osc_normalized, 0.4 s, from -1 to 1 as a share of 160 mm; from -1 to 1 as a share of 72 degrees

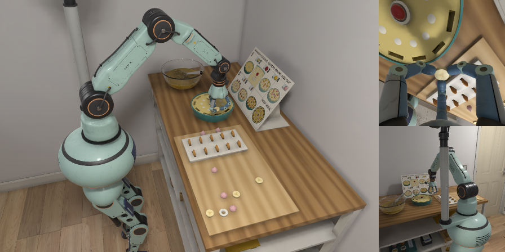R 540 73 97, 0 0 -100, 22 -98 0, 25, tips 0 -22 132, 18 10 132, -17 10 132. Base. Camera 104 -980 921, 21 74 -63, 96 -27 0

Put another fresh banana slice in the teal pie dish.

[0.314, 0.574, -0.032, 0.001, 0.001, 0.036, 0.85, 0.000, 0.000, 0.000, 0.000, 0.000, 0.000, 0.000, 0.000, 0.000, 0.000, 0.000, 0.000]
